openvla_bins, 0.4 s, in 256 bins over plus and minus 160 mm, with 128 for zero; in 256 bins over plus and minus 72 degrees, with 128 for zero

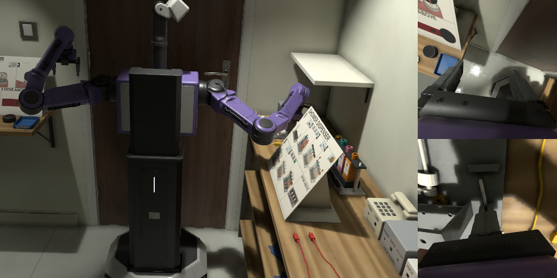R 392 -39 2065, -9 82 57, 15 58 -80, 4. L -668 -315 2005, -20 64 74, 97 2 25, 94. Base. Camera 828, 5 -91 -41

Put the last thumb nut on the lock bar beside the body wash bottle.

128 129 129 128 128 128 52 128 128 128 128 128 128 255 128 128 128
